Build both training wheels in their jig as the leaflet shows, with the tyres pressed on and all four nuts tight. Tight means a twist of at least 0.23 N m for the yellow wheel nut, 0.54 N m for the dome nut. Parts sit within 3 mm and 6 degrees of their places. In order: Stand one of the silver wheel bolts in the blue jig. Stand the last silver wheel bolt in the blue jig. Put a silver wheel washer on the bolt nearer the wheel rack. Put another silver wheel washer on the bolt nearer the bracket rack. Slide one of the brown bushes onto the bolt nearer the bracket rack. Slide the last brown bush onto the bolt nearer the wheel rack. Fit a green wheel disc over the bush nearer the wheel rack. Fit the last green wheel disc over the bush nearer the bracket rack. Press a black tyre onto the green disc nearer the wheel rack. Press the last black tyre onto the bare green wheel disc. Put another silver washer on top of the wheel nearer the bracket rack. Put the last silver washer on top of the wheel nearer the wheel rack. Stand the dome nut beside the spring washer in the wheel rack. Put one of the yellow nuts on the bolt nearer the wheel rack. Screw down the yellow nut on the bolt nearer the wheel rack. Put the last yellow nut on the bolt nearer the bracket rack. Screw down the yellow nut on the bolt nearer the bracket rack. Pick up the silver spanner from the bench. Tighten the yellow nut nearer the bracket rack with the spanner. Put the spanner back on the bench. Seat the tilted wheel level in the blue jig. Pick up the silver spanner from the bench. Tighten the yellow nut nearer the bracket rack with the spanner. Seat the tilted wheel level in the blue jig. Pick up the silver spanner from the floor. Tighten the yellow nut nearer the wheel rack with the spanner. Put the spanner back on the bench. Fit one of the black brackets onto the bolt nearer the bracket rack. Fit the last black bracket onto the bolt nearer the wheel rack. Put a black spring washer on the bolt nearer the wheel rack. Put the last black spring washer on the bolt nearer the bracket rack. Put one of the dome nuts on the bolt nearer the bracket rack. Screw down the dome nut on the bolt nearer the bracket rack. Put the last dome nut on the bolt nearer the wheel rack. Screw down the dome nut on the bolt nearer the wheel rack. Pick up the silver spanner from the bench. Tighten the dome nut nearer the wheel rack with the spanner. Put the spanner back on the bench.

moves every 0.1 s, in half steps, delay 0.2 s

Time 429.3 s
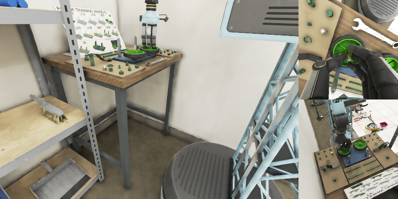C529 R504530489499600500463499407013t500483675i530507676m500519678r470507676e555366446

R498500500500606500500
R500500500500606500500
R502500500500604500500
R500500500500604498500
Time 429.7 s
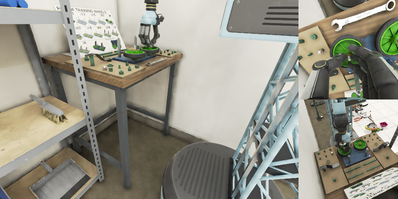C529 R504530489499600500410499457013t500483675i530507676m500519679r470507676e546365440

R500500498500604498500
R498500498500606500500t500504499m500491497
R500500500500606500500e450502465
R500500500500604500500
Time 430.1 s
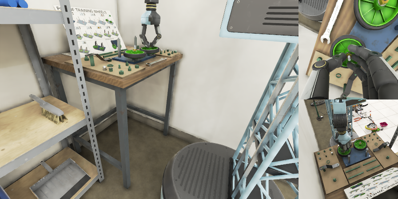C529 R504530489500600500405500530013t500483675i530507676m500519679r470507676e538365434

R498500500500604498500
R500500498500606498500
R500500500500606500500
R500500500500604500500
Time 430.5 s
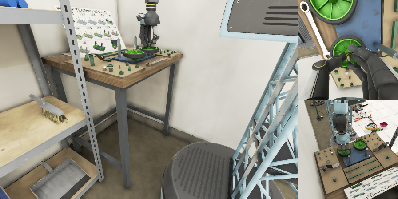C529 R504530489500600500450500587013t500482676i530507676m500518678r470507676e528366427

R502500500500604500500
R500500500500604498500
R500500500500606498500
R498498500500604500500
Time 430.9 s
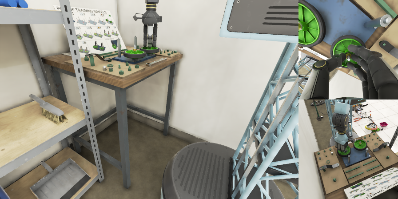C529 R504530489500600500523500597013t500482676i530507676m500518678r470507676e519369421

R500498500500576500500
R500500500500536500500
R500500500
hold
